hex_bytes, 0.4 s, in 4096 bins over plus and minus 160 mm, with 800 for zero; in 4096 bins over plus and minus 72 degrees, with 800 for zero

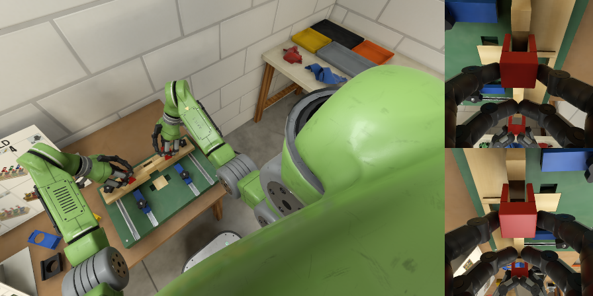R -229 653 369, -38 88 -29, 62 1 -78, 27, tips 19 -22 147, 18 21 147, -18 9 143, -18 -9 143. L -347 655 279, 36 89 27, -62 1 79, 27, tips 18 21 146, 18 -22 147, -18 -8 142, -18 7 142. Base. Camera 813, 0 87 50, 100 0 0

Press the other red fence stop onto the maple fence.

8487F98B1800800800E798007DC80C80082580D80083180C8007D98148648178E6800800800E85800800800800800800800800800800800800800800800
